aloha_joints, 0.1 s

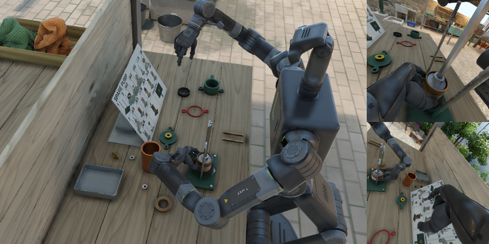R joints 63 62 -28 100 101 -89 -25, 448 -306 1102, 4 8 -100, 52 85 9, 44, tips 15 7 125, 15 87 125, 6 43 74, -10 40 66, -22 39 59. L joints 50 22 -67 74 114 -83 -28, 320 3 816, -80 -8 -59, -10 100 0, 37, tips 15 -11 124, 15 -82 125, 6 -44 63, -10 -42 56, -22 -41 51. Torso joints 294. Base. Camera 317 951 2000, 7 -70 -71, -99 -15 6
[0.866, 0.382, -1.167, 1.284, 1.990, -1.442, -0.488, 0.38, 0.015, -0.011, 0.124, 0.015, -0.082, 0.125, 0.006, -0.044, 0.063, -0.010, -0.042, 0.056, -0.022, -0.041, 0.051, 1.097, 1.086, -0.486, 1.739, 1.765, -1.557, -0.430, 0.46, 0.015, 0.007, 0.125, 0.015, 0.087, 0.125, 0.006, 0.043, 0.074, -0.010, 0.040, 0.066, -0.022, 0.039, 0.059, 0.294, 0.000, 0.000, 0.000]

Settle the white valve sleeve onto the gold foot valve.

[0.869, 0.379, -1.166, 1.273, 1.990, -1.446, -0.493, 0.23, 0.016, -0.028, 0.122, 0.016, -0.063, 0.123, 0.006, -0.044, 0.063, -0.010, -0.042, 0.056, -0.021, -0.041, 0.051, 1.096, 1.086, -0.486, 1.739, 1.765, -1.557, -0.430, 0.46, 0.015, 0.006, 0.125, 0.015, 0.088, 0.125, 0.006, 0.043, 0.074, -0.010, 0.040, 0.066, -0.022, 0.039, 0.059, 0.294, 0.000, 0.000, 0.000]
